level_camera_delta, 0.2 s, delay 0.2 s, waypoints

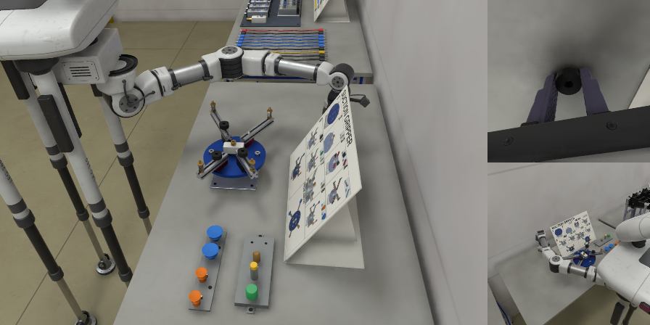R 262 802 1090, 0 100 0, 25 0 -97, 29. Base. Camera 820, -3 63 77, 100 5 0

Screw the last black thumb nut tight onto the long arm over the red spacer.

R490450510500500500471 B500500500
